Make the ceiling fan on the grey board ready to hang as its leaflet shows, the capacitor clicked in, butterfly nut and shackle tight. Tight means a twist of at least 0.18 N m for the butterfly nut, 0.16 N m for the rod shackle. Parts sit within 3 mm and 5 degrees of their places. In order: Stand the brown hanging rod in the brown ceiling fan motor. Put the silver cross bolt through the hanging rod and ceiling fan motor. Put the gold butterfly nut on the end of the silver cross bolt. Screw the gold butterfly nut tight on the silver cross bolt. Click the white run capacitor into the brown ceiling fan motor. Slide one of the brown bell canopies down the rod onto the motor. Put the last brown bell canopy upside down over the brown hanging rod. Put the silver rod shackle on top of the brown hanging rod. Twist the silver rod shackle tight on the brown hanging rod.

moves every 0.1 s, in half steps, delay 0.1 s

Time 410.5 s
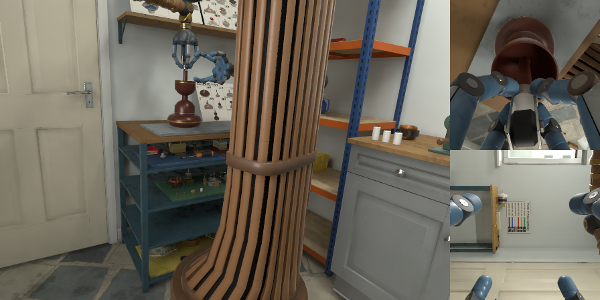C514 R474490597431500427449429548139t500420679i580500679m500580679r420500679e623497626 L445488638502600503594497534025t500522678i523499678m500477678r478499678e384414549

L501506496e503498503
L501498496t499488494i484499492m500518490r514498493e501508504
hold
L499498498
hold
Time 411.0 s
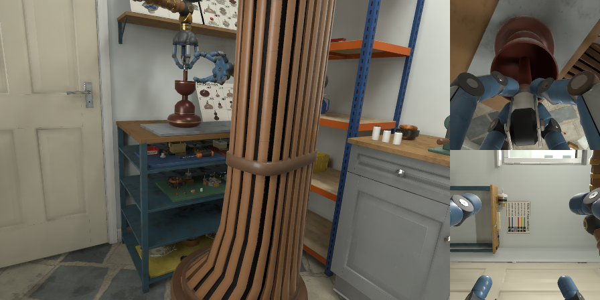C514 R474490597431500427449429548139t500420679i580500679m500580679r420500679e623497626 L445488638502600503594497534025t500522678i523500678m500477678r478499678e384414549

hold
hold
L501502496496500501500t499486492i481498490m499522488r517499491
L501504497495506504500t499484491i478498488m499525486r520499490
L501504497497540503500t499484491i477498488m499525485r520499489
L499504498498576501500t499484491m500525485r521499489
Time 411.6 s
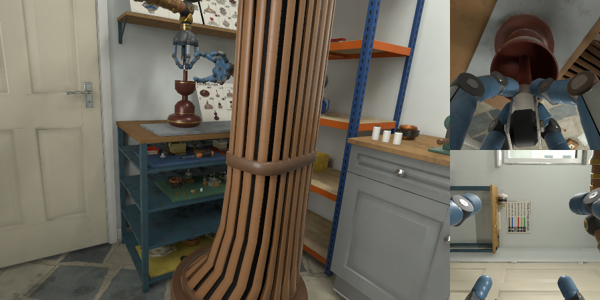C514 R474490597431500427449429548139t500420679i580500679m500580679r420500679e623497626 L445488638500600501594499533025t500522678i523499678m500477678r478499678e385414551

L499504496500590500500t499484491e502514506
L499504496500594500500
L499504496500594500500
L501504496500594500500e502516506
L501504496500594500500
